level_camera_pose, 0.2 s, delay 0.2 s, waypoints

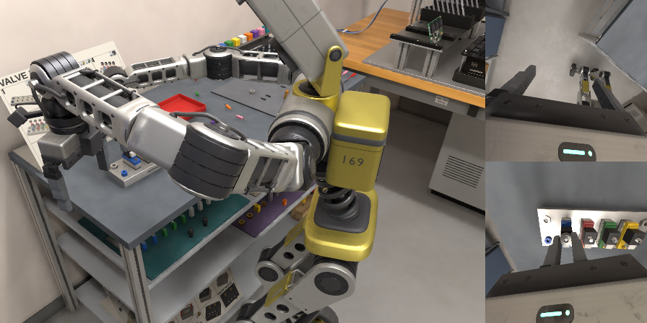R -336 710 1064, -1 100 0, 46 0 89, 20. L -279 488 607, 0 100 0, 30 0 95, 110. Base. Camera 805, 0 59 81, 100 -1 0
R416678516499600500546500589020 L430622402500600500530500595110 B500500500

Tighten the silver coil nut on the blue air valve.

R416678516500600500596500526015
